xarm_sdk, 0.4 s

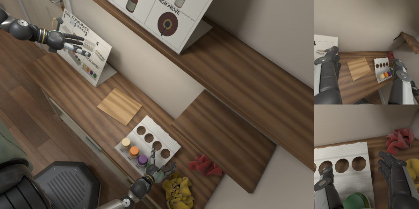R 551 -373 84, 91 2 -41, 0 -100 -5, 111, tips 0 -92 135, 23 37 153, 0 36 153, -23 38 153. L 530 236 410, 75 -47 -46, -28 -86 42, 126, tips 0 76 145, 23 -74 147, 0 -74 147, -23 -74 147. Base. Camera 214 -388 1105, 46 24 -86, 69 -70 17
right.set_servo_cartesian([551.0, -372.9, 83.9, -173.5, -65.8, -5.9])
right.set_gripper_position(745)
right.move_thumb(0.0, -92.0, 135.2)
right.move_index(23.0, 37.3, 152.5)
right.move_middle(0.0, 36.3, 153.0)
right.move_ring(-23.0, 37.8, 152.6)
left.set_servo_cartesian([529.9, 235.5, 410.1, 137.2, -51.3, 17.8])
left.set_gripper_position(850)
left.move_thumb(0.0, 75.7, 144.9)
left.move_index(23.0, -74.1, 146.5)
left.move_middle(0.0, -74.1, 146.5)
left.move_ring(-23.0, -74.1, 146.5)
base.move(0.0, 0.0, 0.0)

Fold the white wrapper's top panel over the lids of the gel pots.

right.set_servo_cartesian([550.7, -374.2, 83.3, -173.5, -65.8, -5.8])
right.set_gripper_position(671)
right.move_thumb(0.0, -96.2, 132.3)
right.move_index(23.0, 21.3, 150.7)
right.move_middle(0.0, 20.3, 151.2)
right.move_ring(-23.0, 21.8, 150.7)
left.set_servo_cartesian([529.8, 235.4, 410.2, 137.3, -51.3, 17.7])
base.move(-0.1, 0.1, 0.0)
